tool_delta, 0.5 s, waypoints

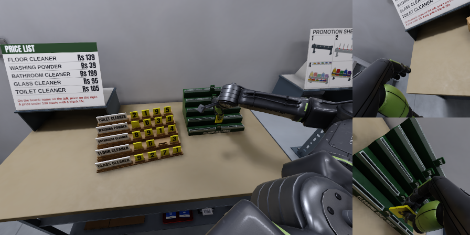R 210 435 531, 32 94 11, -17 -5 98, 1, tips 15 38 124, 24 53 125, 7 53 125, -10 43 56, -22 42 51. L -474 234 101, 0 100 0, 59 0 -81, 96, tips 15 12 123, 21 -106 124, 4 -106 125, -13 -107 122, -28 -104 102. Base. Head -36 40. Camera 569, 0 64 77, 100 0 0

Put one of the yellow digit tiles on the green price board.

R387509556501499505499t501508497i499495498m500496498r500500500l501500500 L500500500 B500500500
